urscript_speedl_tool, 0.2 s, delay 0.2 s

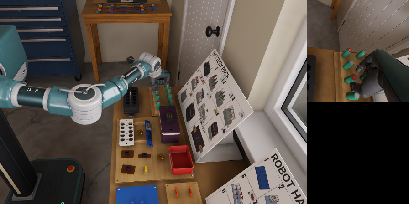R 31 679 892, 0 100 0, 48 0 88, 15, tips 15 26 125, 15 68 125, 6 43 74, -10 40 66, -21 39 60. Camera 758, 2 65 76, 100 -2 0

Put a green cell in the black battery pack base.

speedl(in_tool([-0.005, 0.005, 0.024, 0.00, 0.00, 0.00]), a=5)
rq_move(215)
set_thumb([0.000, 0.000, 0.000])
set_index([0.000, 0.000, 0.000])
set_middle([0.000, 0.000, 0.000])
set_ring([0.000, 0.000, 0.000])
set_little([0.000, 0.000, 0.000])
